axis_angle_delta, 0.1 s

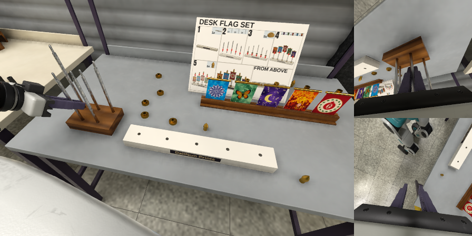R 300 -361 268, 0 1 -100, 87 49 0, 38. L 374 513 98, 71 -8 -70, 12 99 0, 9. Base. Head 25 48. Camera 141 33 487, 61 28 -74, 42 -91 0

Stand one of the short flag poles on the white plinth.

right position: 0.0 0.0 0.0
left position: -0.1 0.1 2.0; rotation: 0.69 0.49 -0.53 0.1; gripper: 0.0
base: 0.0 0.0 0.0
head: -0.1 -0.1
